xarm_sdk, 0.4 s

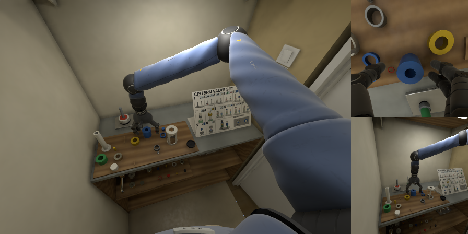R 717 58 874, 6 -2 -100, 23 97 0, 103, tips 0 -67 177, 15 58 178, -15 57 178. Camera 138 -19 1543, 70 -14 -70, -19 -98 0
arm.set_servo_cartesian([717.5, 57.7, 873.5, -179.9, 3.8, 166.5])
arm.set_gripper_position(572)
arm.move_thumb(0.0, -67.4, 177.1)
arm.move_index(15.2, 57.9, 178.4)
arm.move_middle(-15.2, 57.3, 178.3)

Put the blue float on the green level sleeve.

arm.set_servo_cartesian([716.9, 58.3, 863.8, -179.9, 3.8, 166.5])
arm.set_gripper_position(434)
arm.move_thumb(0.0, -52.8, 177.1)
arm.move_index(15.2, 47.0, 178.4)
arm.move_middle(-15.2, 45.8, 178.3)
